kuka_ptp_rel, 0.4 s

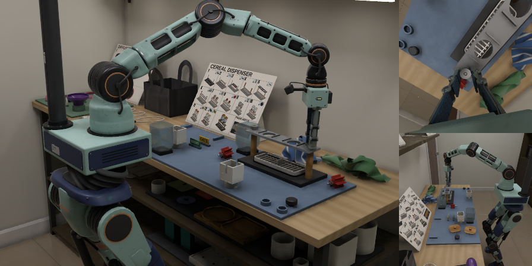R joints 10 58 -42 65 37 69 168, 572 -323 152, 0 0 -100, 62 78 0, 26. Torso joints 389. Base. Camera -706 -1271 669, 62 73 -30, 76 -64 1

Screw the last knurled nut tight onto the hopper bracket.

PTP_REL {A1 0.07, A2 0.02, A3 0.01, A4 0.00, A5 0.06, A6 -0.13, A7 -0.04}
GRIP(40.6)
